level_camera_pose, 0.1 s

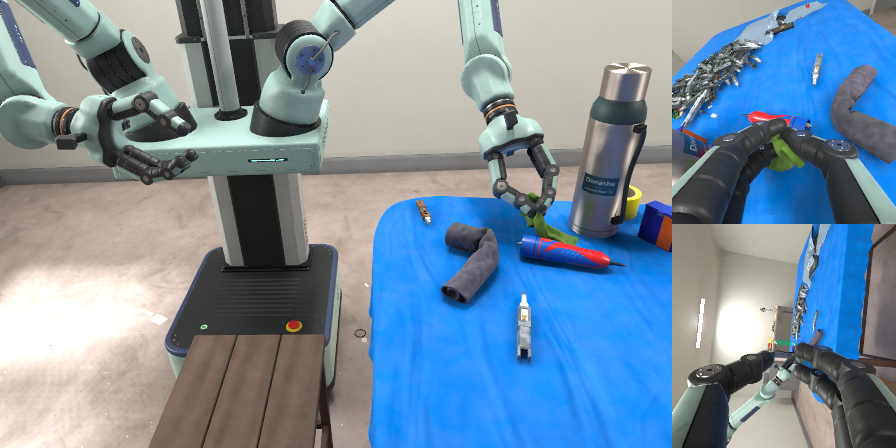R -262 285 739, 95 10 -29, -12 99 -3, 25, tips 0 -25 177, 15 23 178, -15 23 178. L 322 461 794, 16 62 -77, -97 23 -2, 0, tips 0 7 177, 15 -6 179, -15 -8 179. Camera 1277, -3 52 86, 100 7 0
R434571435595510471488599497025t500500500i500500500m500500500 L581615449516562423403523498000t500500500i500500500m500500500

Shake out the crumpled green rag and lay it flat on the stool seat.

R435574435596512473491599512026 L577602448515562423403523500000t500482491i500516492m500515493
